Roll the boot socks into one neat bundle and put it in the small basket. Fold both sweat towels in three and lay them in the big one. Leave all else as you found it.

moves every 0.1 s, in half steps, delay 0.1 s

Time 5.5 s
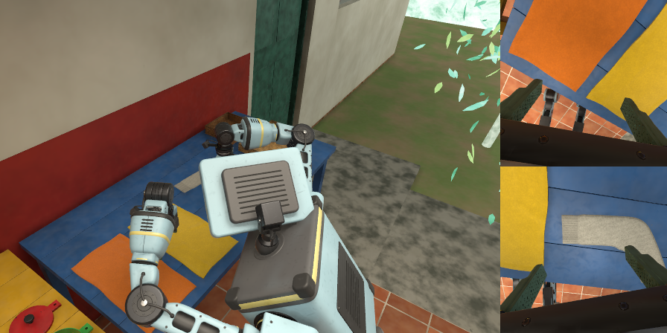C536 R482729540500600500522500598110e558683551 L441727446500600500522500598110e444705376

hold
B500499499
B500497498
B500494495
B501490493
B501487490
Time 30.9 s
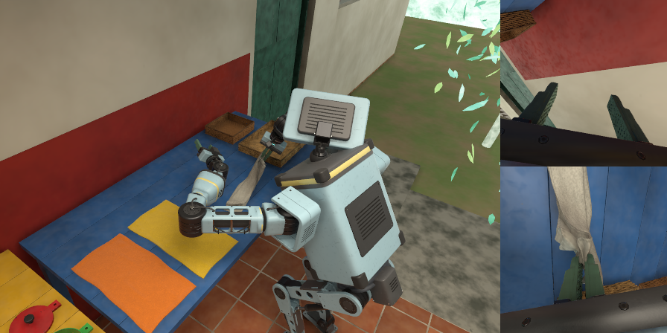C536 R523732593460591515414458530006e597697637 L457715593463485592439430464070e459719468

R453420540506520519500e496460482 L572442504504510608500
R453420537506520519500 L583458502504510608500
R455424537507520518500 L590474497506510609500e500492497
R472452521504514511500 L594494495505510611500e502488501
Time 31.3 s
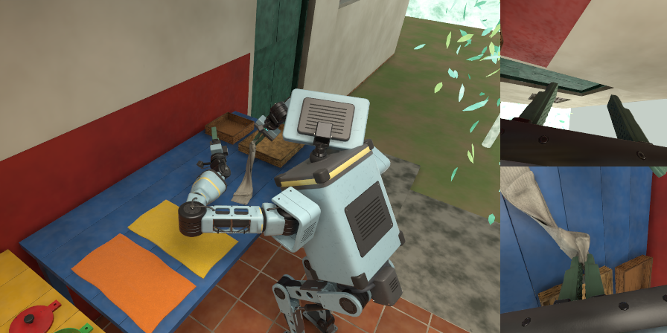C536 R513715601452584526426445540006e596689633 L474704594492463592506407463070e459718468

R491484508 L594514495502508611500e501488498
L588536496502508611500e500486497
L579554494502508614500e502482501
L562568494501506616500e503472502
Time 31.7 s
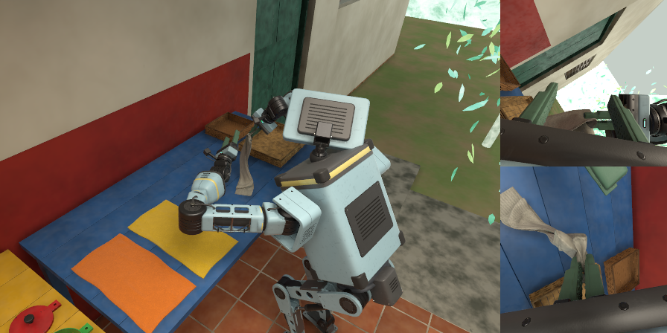C536 R510711603451582529430443542006e595688633 L493709593528469591571442459070e460715468

L545572493502504608500e503466502
L524552495501504568500
L507518498499502524500
L500502500
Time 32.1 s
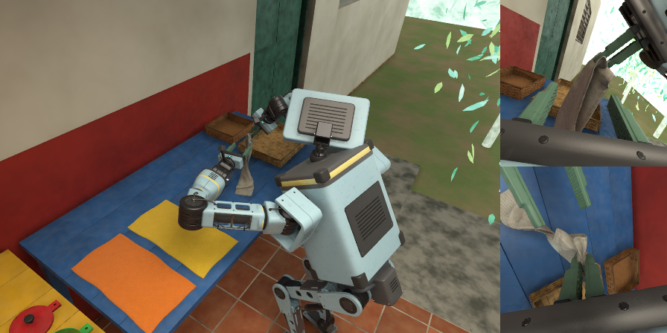C536 R510711603451582529430443542006e595688633 L501721592543491590590496456070e460710468

hold
hold
hold
hold
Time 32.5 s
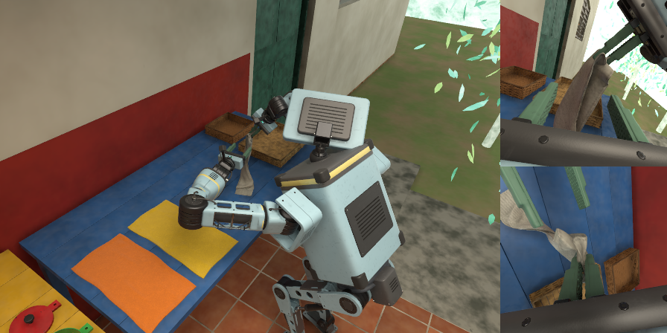C536 R510711603451582529430443542006e595688633 L501721592543492590590496456070e460710468

hold
hold
hold
L513498522502504501500
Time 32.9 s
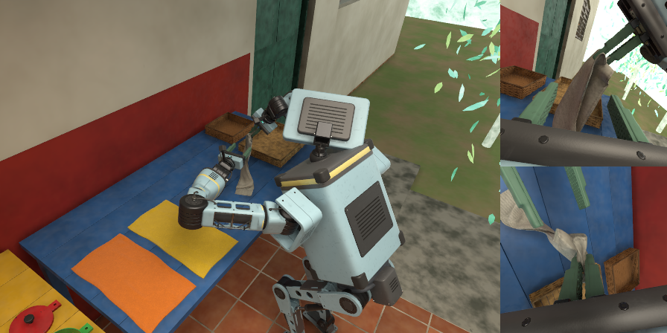C536 R510711603451582529430443542006e595688633 L501721592543492590590495456070e460710468

L527496545503506502500
L533496557503508502500
L529494554502508501500
L531494553500506503500
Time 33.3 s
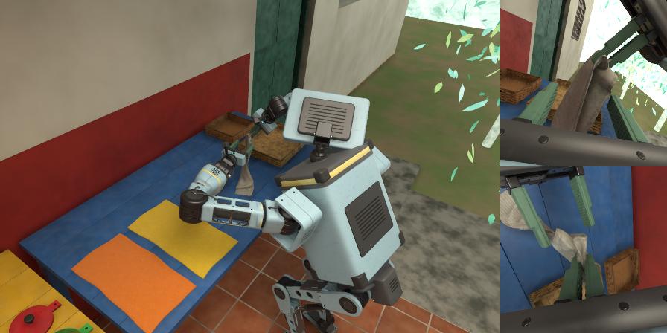C536 R510711603451582529430443542006e595688633 L506720601548491587588498452070e460710481

L529496549502506504500
L517500530502504501500
L506500512
hold
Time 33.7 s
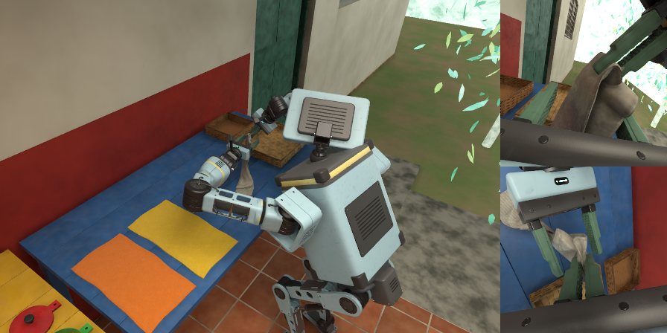C536 R510711603451582529430443542006e595688633 L511720609551491585586499448070e461710490

L498500499500500500460
L498500499500500500460
L500500500500500500460e500494500
L500500500500500500460e502494504
